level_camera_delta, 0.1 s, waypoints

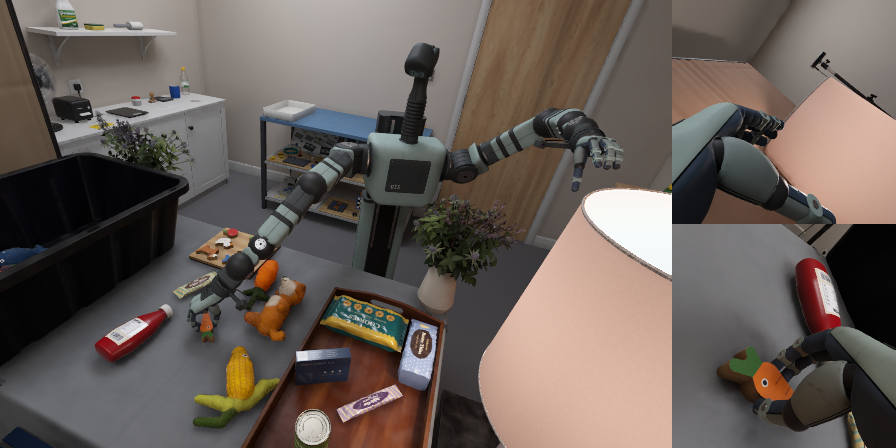R -280 736 659, 0 100 0, -96 0 -28, 26, tips 13 19 105, 20 59 106, 5 57 105, -8 34 55. L 520 220 636, -26 66 -71, 22 75 62, 81, tips 13 10 103, 18 -89 104, 3 -89 105, -11 -90 102. Base. Camera 758, 5 51 86, 100 -9 0

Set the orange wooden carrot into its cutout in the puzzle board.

R500500500500500500484t501514496i499494498m500495498r500500498 L500500500500500500500 B500501500
